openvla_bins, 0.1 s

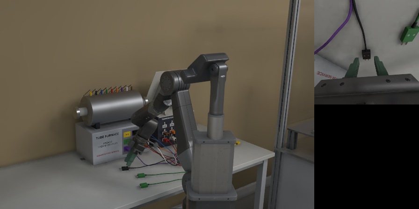R -150 296 1774, -49 87 9, 28 25 -93, 39. Base. Camera 781, 1 -97 -25

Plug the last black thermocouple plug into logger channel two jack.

126 133 129 128 128 128 91 128 128 128
